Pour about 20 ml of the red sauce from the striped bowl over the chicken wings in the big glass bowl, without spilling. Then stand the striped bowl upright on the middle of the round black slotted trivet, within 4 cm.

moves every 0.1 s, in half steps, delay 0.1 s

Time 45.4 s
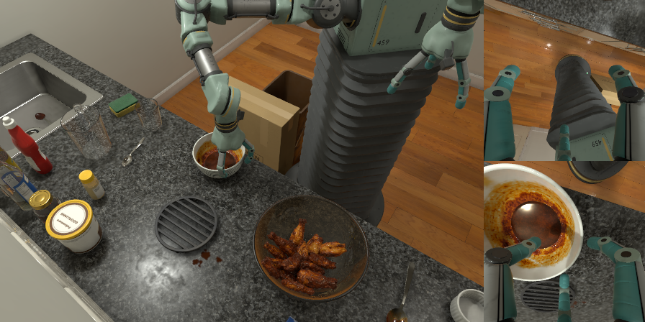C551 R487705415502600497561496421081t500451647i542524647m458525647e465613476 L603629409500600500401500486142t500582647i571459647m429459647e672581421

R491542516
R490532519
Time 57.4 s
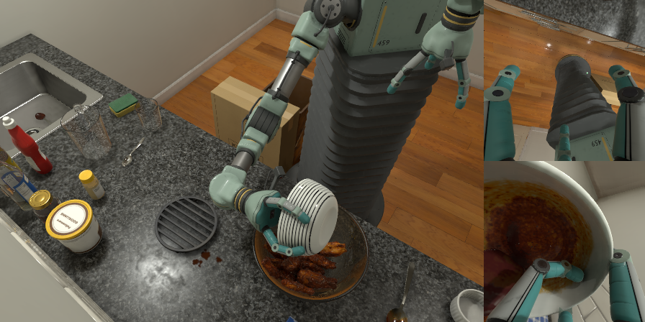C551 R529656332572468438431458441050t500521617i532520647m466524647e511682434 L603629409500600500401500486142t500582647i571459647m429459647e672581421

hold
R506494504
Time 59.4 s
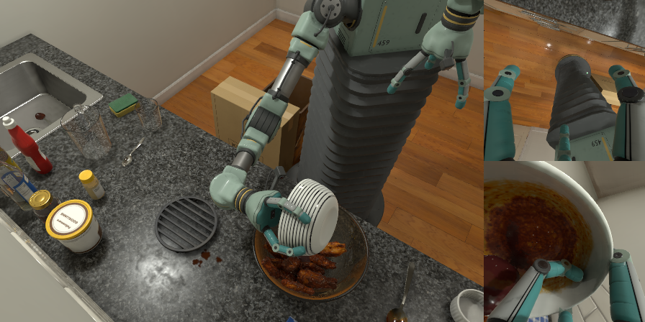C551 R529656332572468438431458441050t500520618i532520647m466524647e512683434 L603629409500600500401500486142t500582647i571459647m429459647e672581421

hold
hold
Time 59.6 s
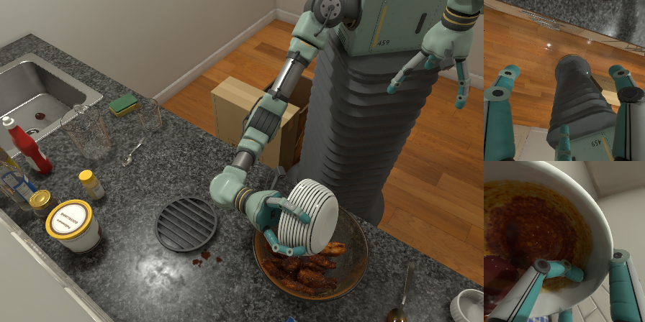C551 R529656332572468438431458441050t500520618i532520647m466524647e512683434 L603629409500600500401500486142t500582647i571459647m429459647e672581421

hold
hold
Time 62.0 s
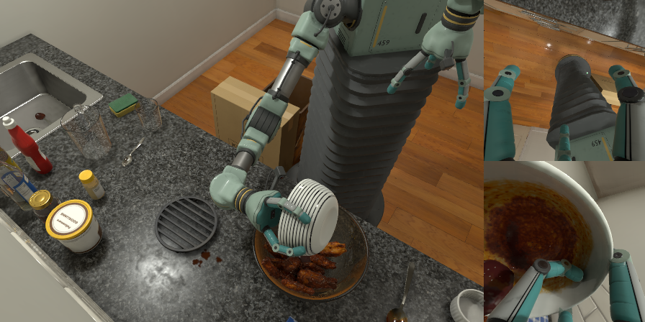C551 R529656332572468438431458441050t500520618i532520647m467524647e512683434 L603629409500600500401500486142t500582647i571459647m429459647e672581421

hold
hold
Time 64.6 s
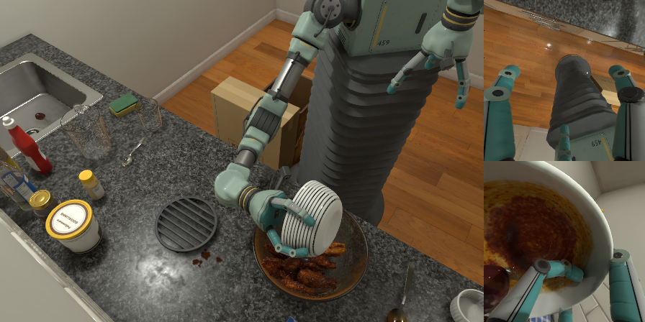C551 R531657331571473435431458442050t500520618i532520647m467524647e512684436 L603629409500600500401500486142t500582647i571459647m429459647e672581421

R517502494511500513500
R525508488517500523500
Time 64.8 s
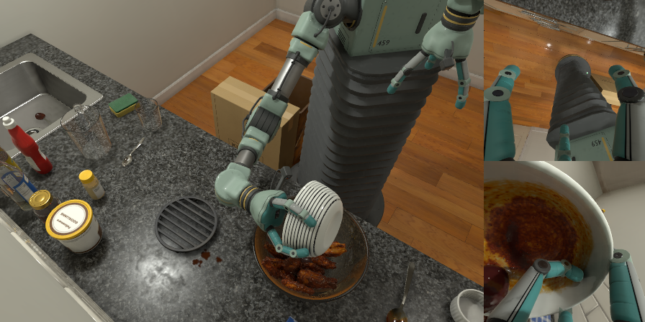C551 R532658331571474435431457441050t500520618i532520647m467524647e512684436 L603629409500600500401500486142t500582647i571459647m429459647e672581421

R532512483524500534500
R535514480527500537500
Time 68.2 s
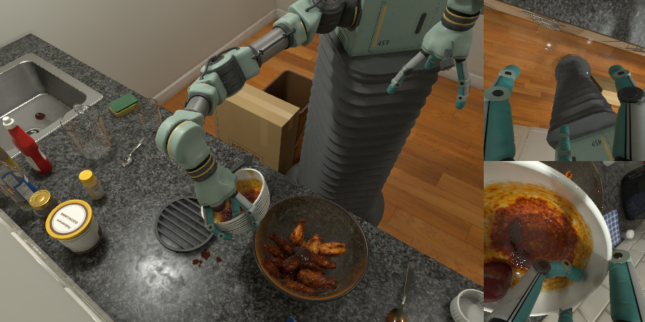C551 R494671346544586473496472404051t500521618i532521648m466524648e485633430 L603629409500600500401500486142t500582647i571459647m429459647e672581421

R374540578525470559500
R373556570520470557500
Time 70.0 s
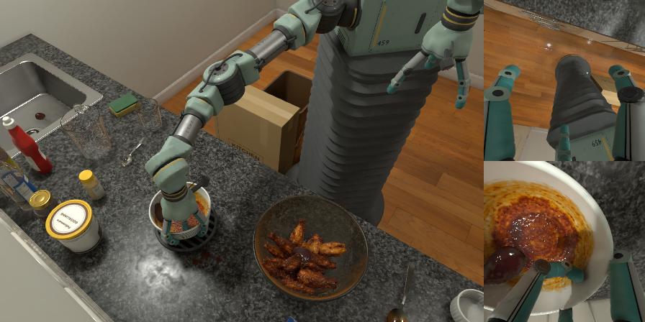C551 R458706360503599490530489405052t500521617i532522648m466524648e486640431 L603629409500600500401500486142t500582647i571459647m429459647e672581421

hold
hold
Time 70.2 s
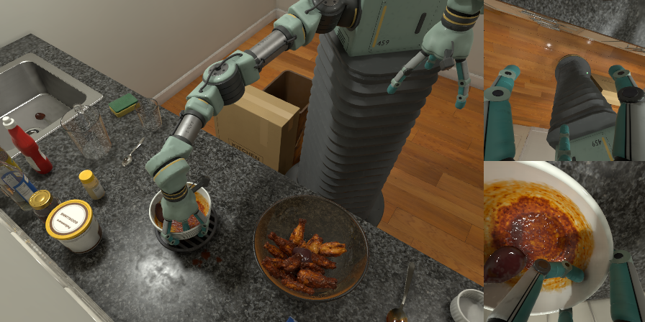C551 R458706360503599490530489405052t500521617i532522648m466524648e486639431 L603629409500600500401500486142t500582647i571459647m429459647e672581421

hold
hold
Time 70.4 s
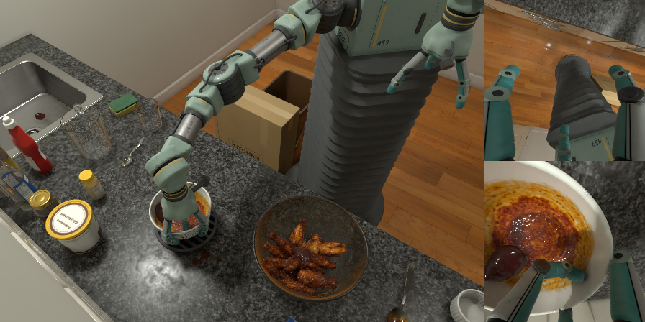C551 R458706360503599490530489405052t500522617i532522648m466524648e486639431 L603629409500600500401500486142t500582647i571459647m429459647e672581421

hold
hold
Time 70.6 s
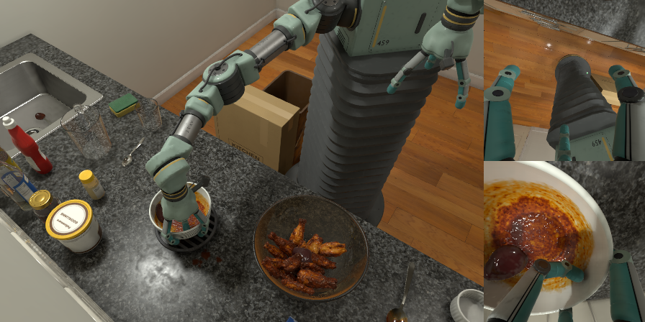C551 R458706360503599490530489405051t500521618i532522648m466524648e486639431 L603629409500600500401500486142t500582647i571459647m429459647e672581421

hold
hold
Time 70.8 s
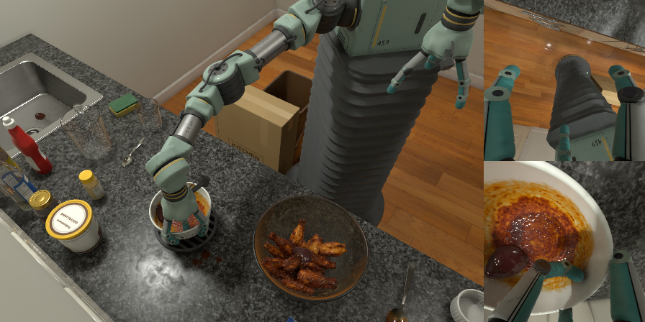C551 R458706360503599490530489405051t500521618i532522648m466524648e486639431 L603629409500600500401500486142t500582647i571459647m429459647e672581421

hold
hold
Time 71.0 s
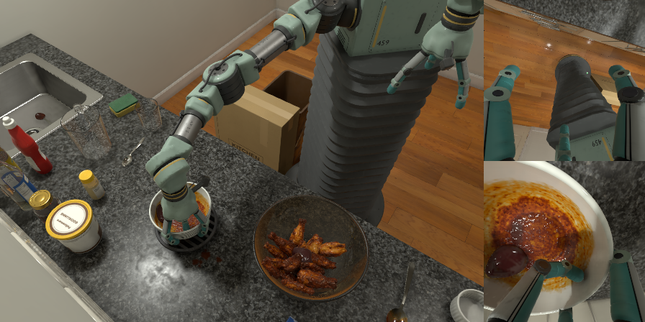C551 R458706360503599490530489405052t500521618i532522648m466524648e486640431 L603629409500600500401500486142t500582647i571459647m429459647e672581421

hold
hold
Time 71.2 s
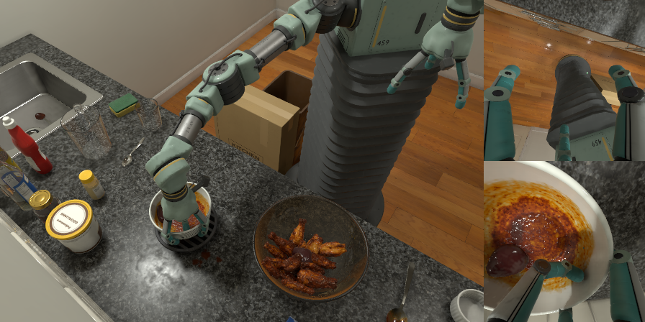C551 R458706360503599490530489405052t500521617i532522648m466524648e486639431 L603629409500600500401500486142t500582647i571459647m429459647e672581421

hold
hold
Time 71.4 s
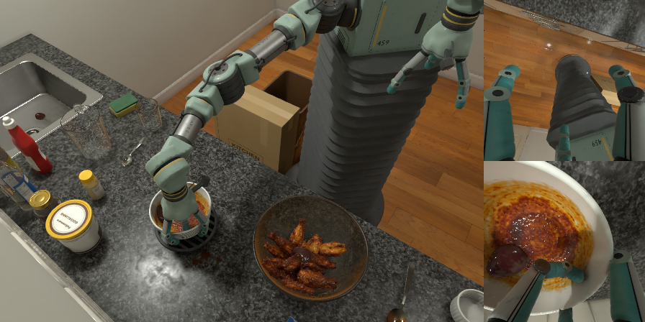C551 R458706360503599490530489405052t500521617i532522648m466524648e486639431 L603629409500600500401500486142t500582647i571459647m429459647e672581421

R505494507
R504496509
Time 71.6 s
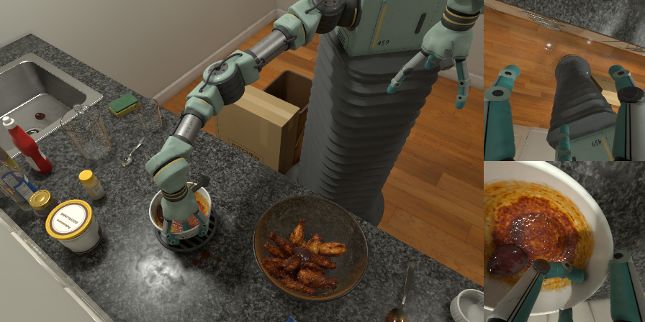C551 R458706360503599490530489405052t500522617i532522648m466524648e486639431 L603629409500600500401500486142t500582647i571459647m429459647e672581421

R504498511
R503500514
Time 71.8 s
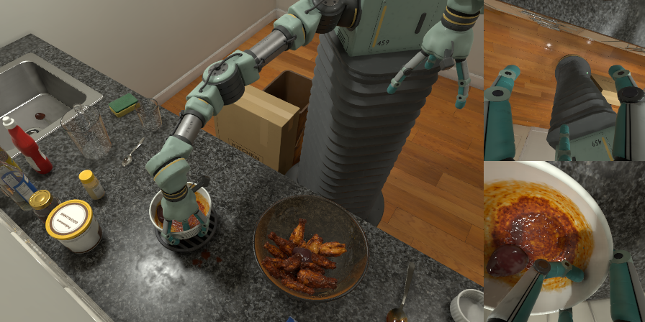C551 R458706360503599490530489405051t500521618i532522648m466524648e486640431 L603629409500600500401500486142t500582647i571459647m429459647e672581421

R503502514
R502504512
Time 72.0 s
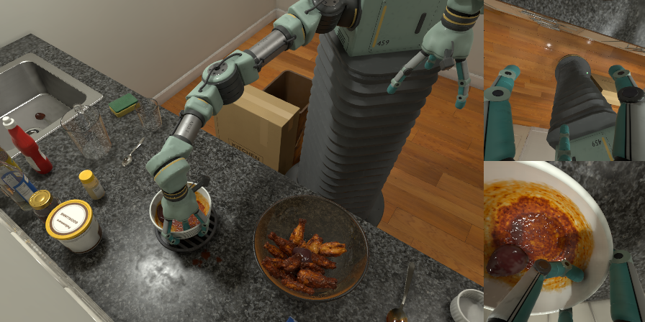C551 R458707361503599490530489405051t500521618i532522648m466524648e485640432 L603629409500600500401500486142t500582647i571459647m429459647e672581421

R503506507
R502506506
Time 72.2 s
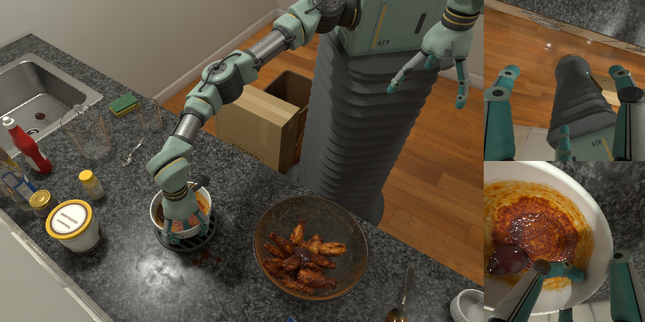C551 R458708361503599490530489405052t500521618i532522648m466524648e485640432 L603629409500600500401500486142t500582647i571459647m429459647e672581421

R504506505
R505506507
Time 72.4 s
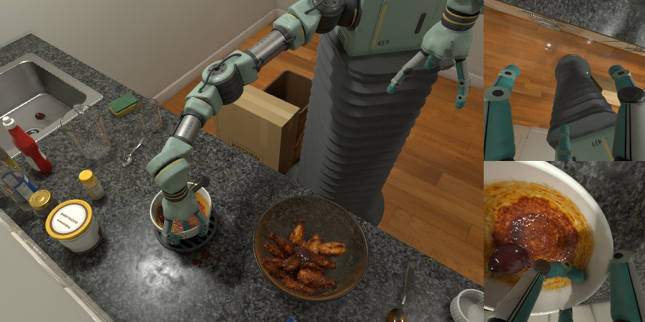C551 R458709361503599490530489405052t500521617i532522648m466524648e485641432 L603629409500600500401500486142t500582647i571459647m429459647e672581421

R505504507
hold
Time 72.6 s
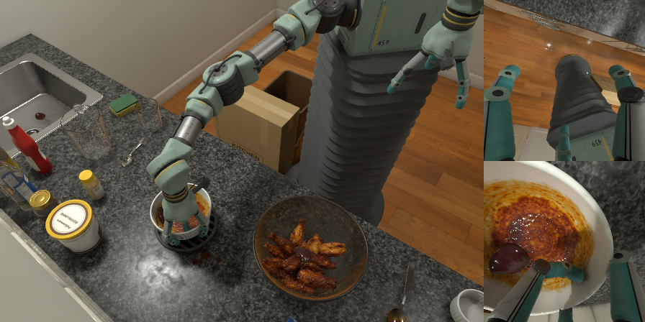C551 R458710361503599490530489405052t500521617i532522648m466524648e485641432 L603629409500600500401500486142t500582647i571459647m429459647e672581421

R504498505
R504492505
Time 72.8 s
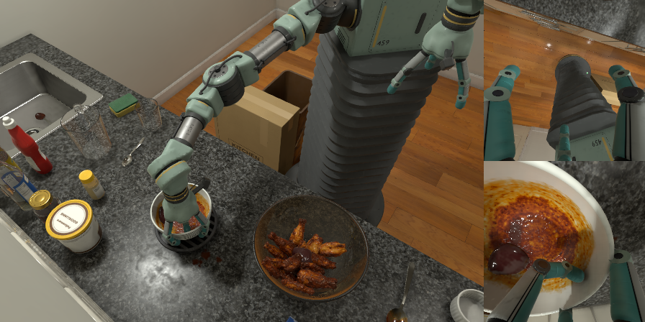C551 R458710361503599490530490405052t500522617i532522648m467524648e486642432 L603629409500600500401500486142t500582647i571459647m429459647e672581421

R504492505
hold
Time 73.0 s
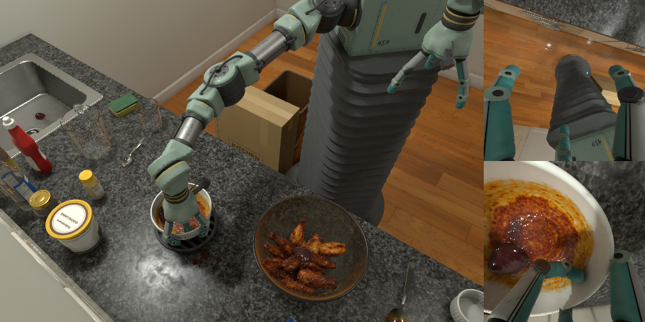C551 R458710361503599490530490405051t500521618i532522648m467524648e486642431 L603629409500600500401500486142t500582647i571459647m429459647e672581421

hold
hold
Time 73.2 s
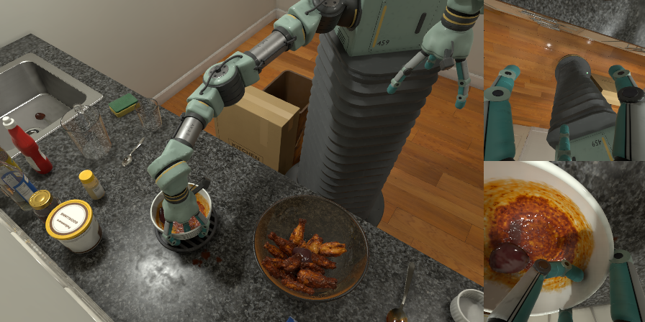C551 R458710361503599490530490405051t500521618i532522648m467523648e486641431 L603629409500600500401500486142t500582647i571459647m429459647e672581421

hold
hold
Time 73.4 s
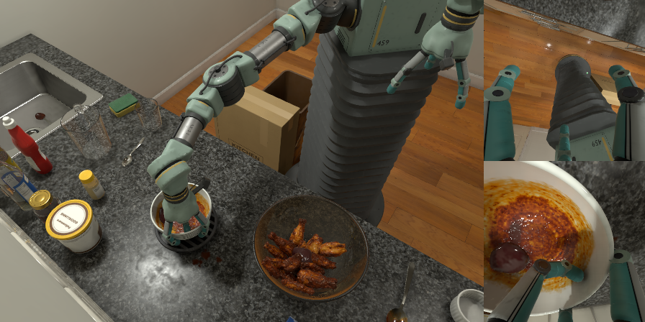C551 R458710361503599490530490405051t500521618i532522648m467523648e486641432 L603629409500600500401500486142t500582647i571459647m429459647e672581421

hold
hold
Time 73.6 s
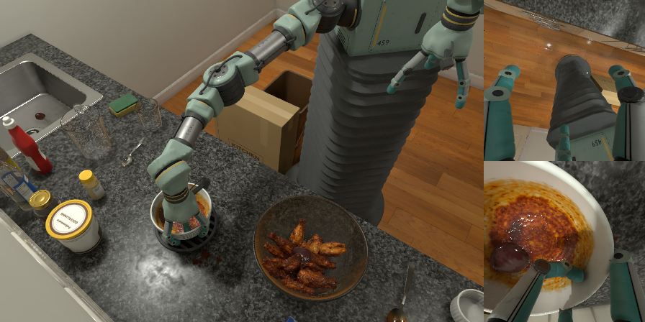C551 R458710361503599490530490405051t500521617i532522648m467524648e486641432 L603629409500600500401500486142t500582647i571459647m429459647e672581421

R504496505t500503496i494492498m504494499
Rt500501500i499499500m501499500
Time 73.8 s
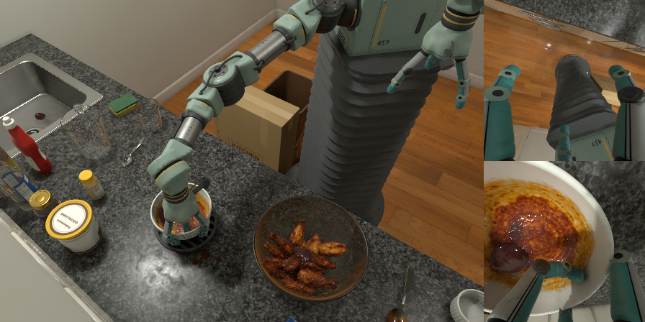C551 R458710361503599490530490405051t500521617i532522648m467524648e486641432 L603629409500600500401500486142t500582647i571459647m429459647e672581421

R504498505t500499501i501501500m499501500
Rt500497502i502501500m498501500
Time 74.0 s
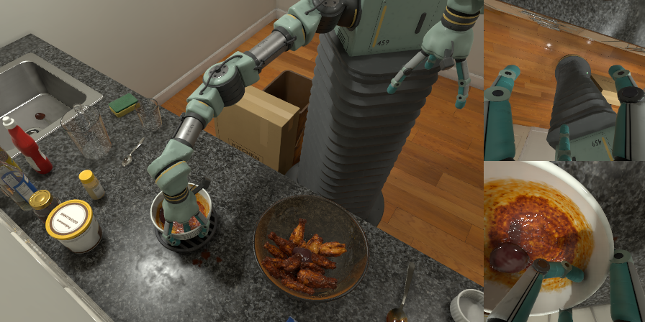C551 R458710361503599490530490405052t500521617i532522648m466524648e486641431 L603629409500600500401500486142t500582647i571459647m429459647e672581421

Rt500496501i503501500m497501500
Rt500489507i505502500m494502500
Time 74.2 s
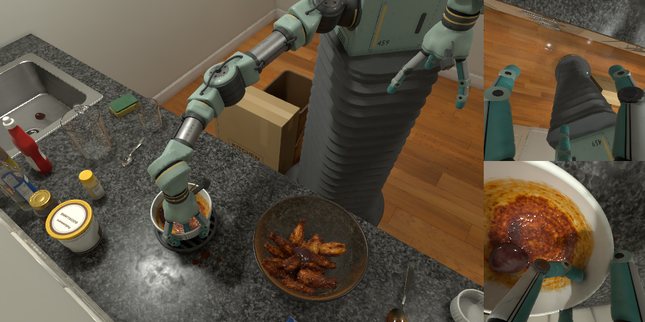C551 R458711361503599490530490405053t500520618i533523648m465525648e486642431 L603629409500600500401500486142t500582647i571459647m429459647e672581421

R505496507498500501500t500467520i512505499m486505499
Rt500453524i518507499m482507499
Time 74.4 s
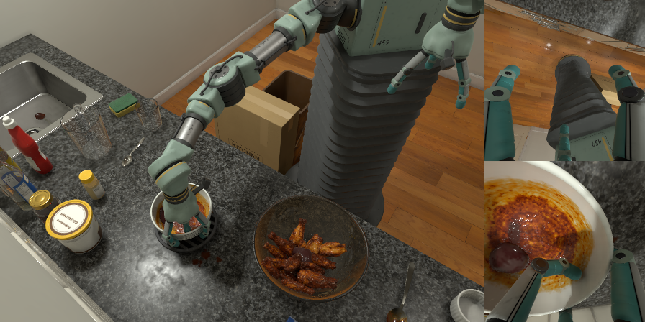C551 R458711361503600491530490405053t500515620i536524648m463526648e486642431 L603629409500600500401500486142t500582647i571459647m429459647e672581421

Rt500448518i521510499m479509499
Rt500460508i523511499m478511499
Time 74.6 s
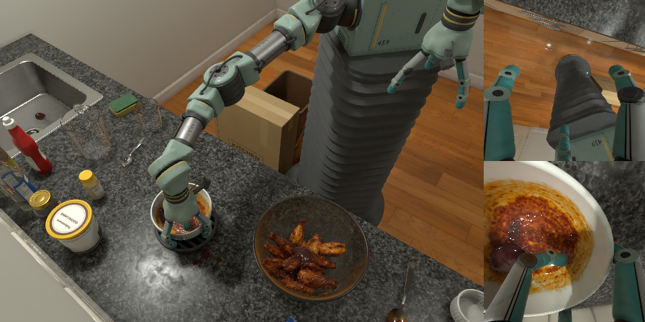C551 R458711362503599490530490405064t500488638i545528647m453529647e486642432 L603629409500600500401500486142t500582647i571459647m429459647e672581421

R503494503t500465504i517509500m483509500
Rt500465500i512506499m490505499
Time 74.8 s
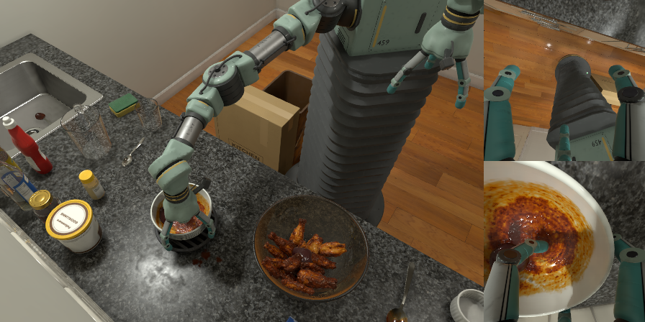C551 R458711362503599490530490405105t500458647i559535647m439536647e485642432 L603628409500600500401500486142t500582647i571459647m429459647e672581421

Rt500471499
Rt500483499
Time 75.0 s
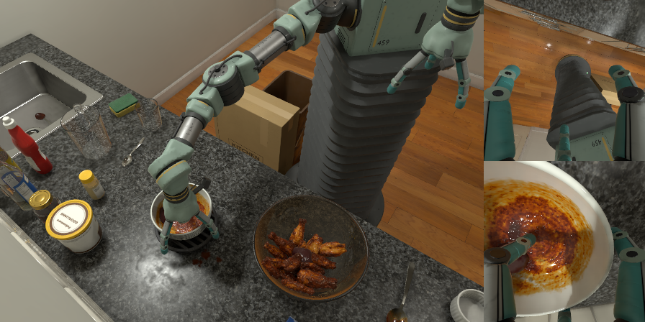C551 R458710361503599490530489405134t500436648i569540647m429541647e486642432 L603629409500600500401500486142t500582647i571459647m429459647e672581421

Rt500492499
Rt500494498
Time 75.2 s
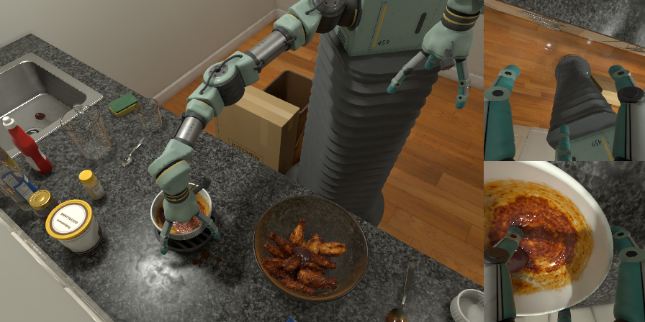C551 R458710361503599490530490405142t500420647i571541646m429541646e486642432 L603629409500600500401500486142t500582647i571459647m429459647e672581421

hold
Rt500499499
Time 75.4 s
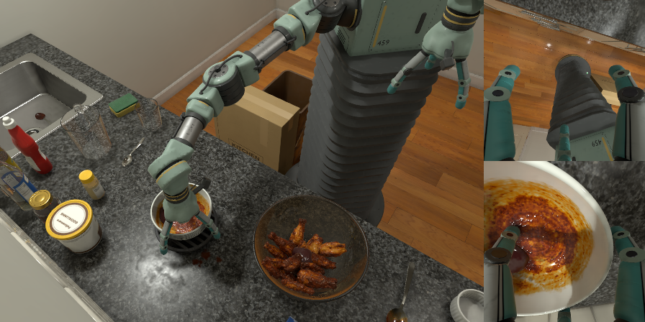C551 R458710361503599490530490405142t500417647i571541646m429541646e486642432 L603629409500600500401500486142t500582647i571459647m429459647e672581421

Rt500502500
Rt500503501
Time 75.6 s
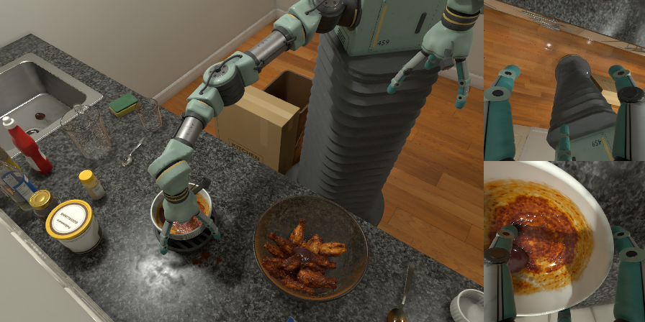C551 R458710361503599490530490405142t500415645i571541646m429541646e486642432 L603629409500600500401500486142t500582647i571459647m429459647e672581421

R504490505
R504482500
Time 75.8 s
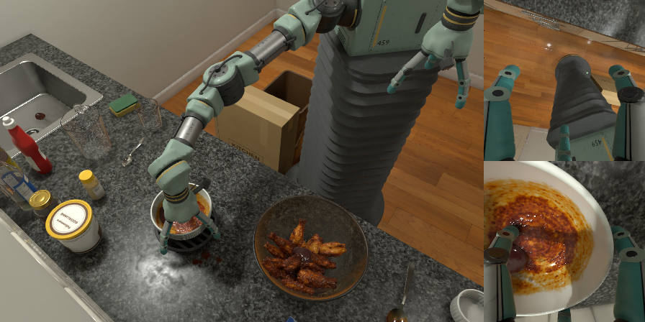C551 R458710361503599490530489405142t500417646i571541646m429541646e486642432 L603629409500600500401500486142t500582647i571459647m429459647e672581421

R507468495
R508450493
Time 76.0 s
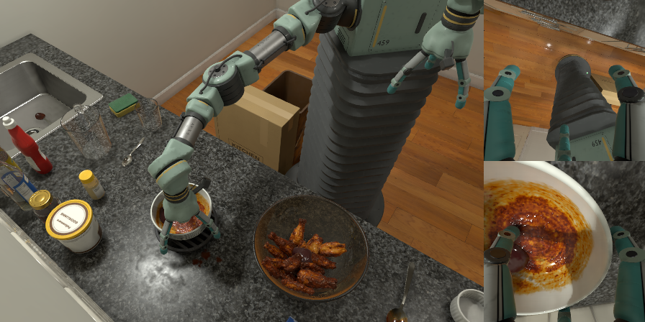C551 R458710361503599490530489405142t500418646i571541646m429541646e485641432 L603629409500600500401500486142t500582647i571459647m429459647e672581421

R510432492
R510412494
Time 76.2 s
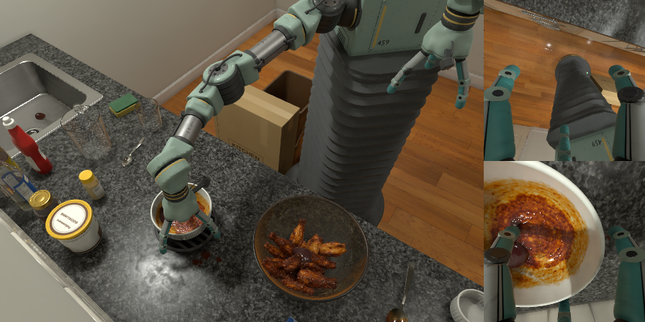C551 R459707360503599490530489405142t500418646i571541646m429541646e486640431 L603629409500600500401500486142t500582647i571459647m429459647e672581421

R513400501
R515392511
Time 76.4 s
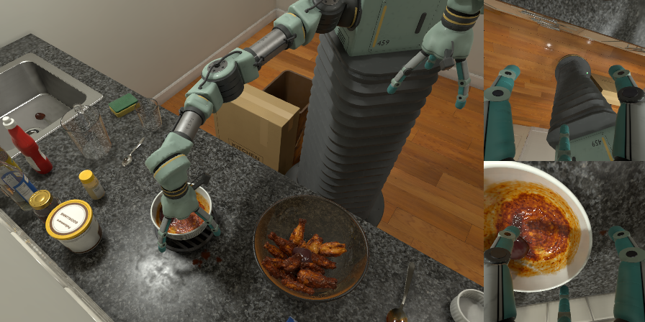C551 R459701359503599490530489405142t500418646i571541646m429541646e485637431 L603629409500600500401500486142t500582647i571459647m429459647e672581421

R521394526
R527404543
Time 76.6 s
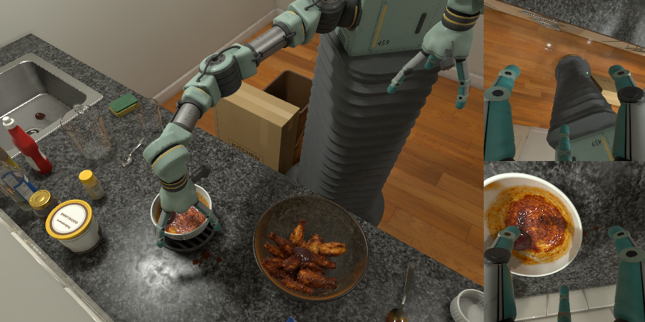C551 R460693359503599490530489405142t500418646i571541646m429541646e483633432 L603629409500600500401500486142t500582647i571459647m429459647e672581421

R536418559
R537438569
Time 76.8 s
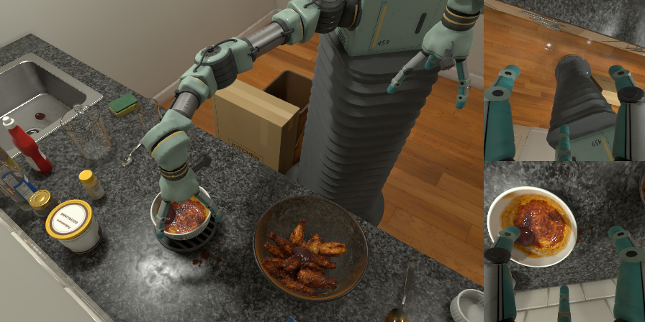C551 R462685362503599490530489405142t500418646i571541646m429541646e480630436 L603629409500600500401500486142t500582647i571459647m429459647e672581421

R537454569
R534468566
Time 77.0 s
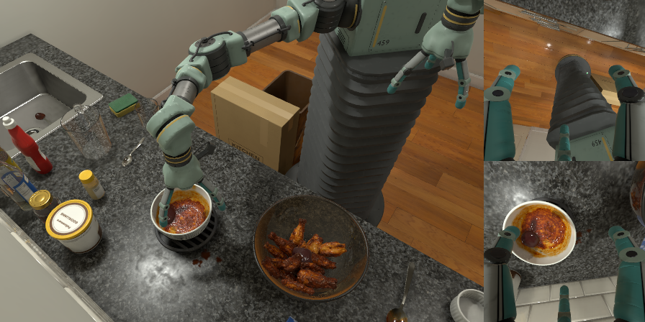C551 R464679366502599489530489405142t500418646i571541646m429541646e476628442 L603628409500600500401500486142t500582647i571459647m429459647e672581421

R529478553
R520486535
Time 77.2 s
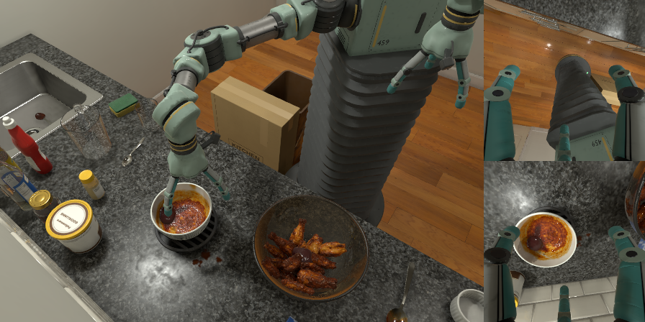C551 R467677372502599489530489405142t500418646i571541646m429541646e473627448 L603628409500600500401500486142t500582647i571459647m429459647e672581421

hold
hold
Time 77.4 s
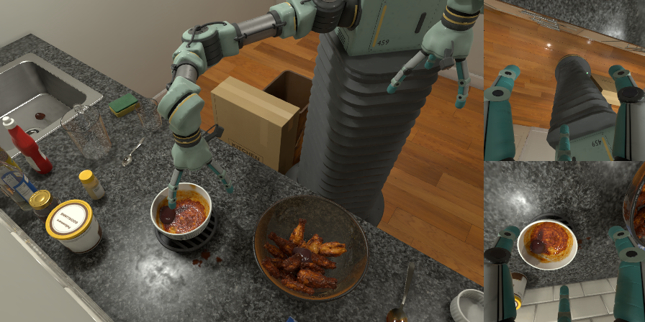C551 R469676375502599489530489405142t500418646i571541646m429541646e472626452 L603628409500600500401500486142t500582647i571459647m429459647e672581421

hold
hold
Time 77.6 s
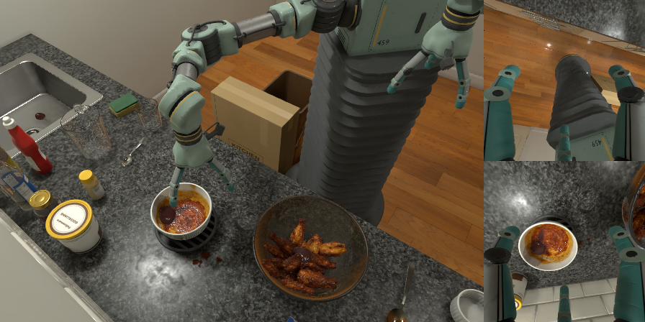C551 R469675376503599490530489405142t500418646i571541646m429541646e471626452 L603629409500600500401500486142t500582647i571459647m429459647e672581421

hold
hold
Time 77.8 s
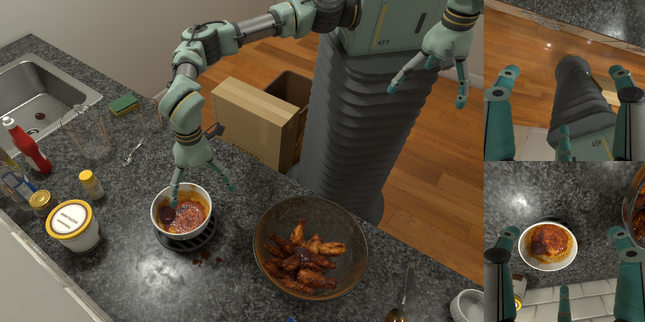C551 R469675376503599490530489405142t500418646i571541646m429541646e471626452 L603629409500600500401500486142t500582647i571459647m429459647e672581421

hold
R501496502
